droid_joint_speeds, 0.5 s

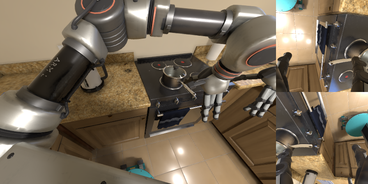R joints 101 75 -86 98 -69 87 14, 504 -371 1124, 14 36 -92, -96 -16 -21, 126, tips 0 -76 145, 23 103 129, 0 74 147, -23 103 129. L joints 118 -12 -96 76 -75 89 111, 437 -165 1133, 25 6 -97, 87 42 26, 126, tips 0 76 145, 23 -103 129, 0 -74 147, -23 -103 129. Torso joints 696. Base. Head 12 46. Camera 129 17 1427, 68 14 -72, 21 -98 0

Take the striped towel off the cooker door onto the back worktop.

[0.25, -0.16, -0.25, -0.03, -0.06, -0.01, -0.25, 0.00, 0.000, 0.000, 0.000, 0.000, 0.000, 0.000, 0.000, 0.000, 0.000, 0.000, 0.000, 0.000, 0.00, 0.00, 0.00, 0.00, 0.00, 0.00, 0.00, 0.00, 0.000, 0.000, 0.000, 0.000, 0.000, 0.000, 0.000, 0.000, 0.000, 0.000, 0.000, 0.000, 0.000, 0.000, 0.000, 0.000, 0.00, 0.00]
